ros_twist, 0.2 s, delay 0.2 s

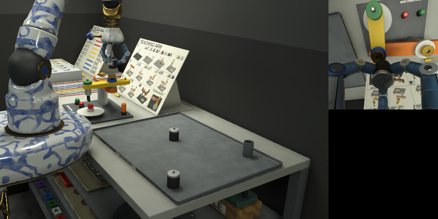R 426 328 209, -1 -1 -100, 59 81 -1, 28, tips 0 -23 132, 19 10 132, -18 10 132. Base. Camera -82 -987 499, 47 82 -32, 87 -49 3

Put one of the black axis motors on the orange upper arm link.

twist: {linear: {x: -0.002, y: 0.257, z: 0.040}, angular: {x: 0.00, y: 0.00, z: -0.07}}
gripper: {position: 0.013}
thumb: {thumb_x: 0.000, thumb_y: 0.000, thumb_z: 0.000}
index: {index_x: 0.000, index_y: 0.000, index_z: 0.000}
middle: {middle_x: 0.000, middle_y: 0.000, middle_z: 0.000}
cmd_vel: {linear: {x: 0.000, y: 0.000}, angular: {z: 0.00}}
